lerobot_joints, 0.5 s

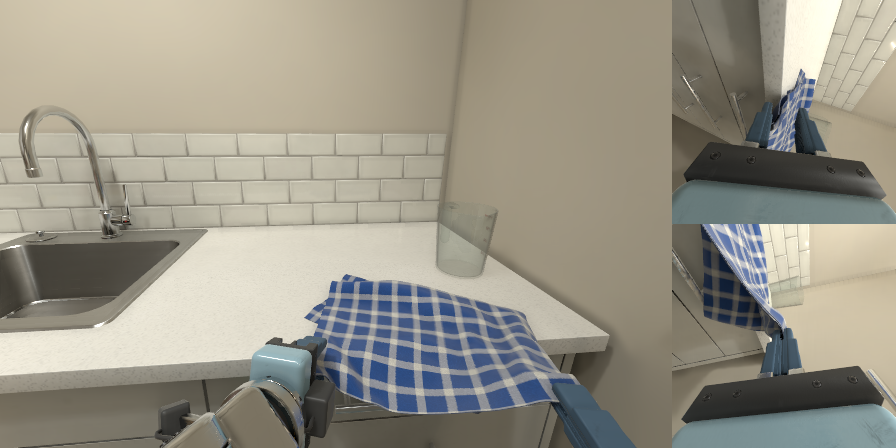R joints -7 50 90 121 36 -42 9, 229 292 952, 21 97 9, -2 -8 100, 3. L joints -3 -83 24 128 -63 100 -46, -24 392 930, 29 88 -38, 11 36 93, 34. Torso joints 251. Camera -21 94 1201, 9 95 -29, 100 -9 0
{"right_j1.pos": -6.8, "right_j2.pos": 50.3, "right_j3.pos": 89.7, "right_j4.pos": 121.3, "right_j5.pos": 35.8, "right_j6.pos": -42.5, "right_j7.pos": 8.9, "right_grip.pos": 3, "left_j1.pos": -2.8, "left_j2.pos": -83.0, "left_j3.pos": 23.9, "left_j4.pos": 127.8, "left_j5.pos": -63.0, "left_j6.pos": 100.2, "left_j7.pos": -46.0, "left_grip.pos": 36, "t1.pos": 251.2}

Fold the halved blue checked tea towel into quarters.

{"right_j1.pos": -6.8, "right_j2.pos": 50.3, "right_j3.pos": 89.7, "right_j4.pos": 121.3, "right_j5.pos": 35.9, "right_j6.pos": -42.4, "right_j7.pos": 8.8, "right_grip.pos": 0, "left_j1.pos": -2.3, "left_j2.pos": -80.4, "left_j3.pos": 22.8, "left_j4.pos": 124.6, "left_j5.pos": -64.2, "left_j6.pos": 99.9, "left_j7.pos": -46.8, "left_grip.pos": 70, "t1.pos": 251.2}
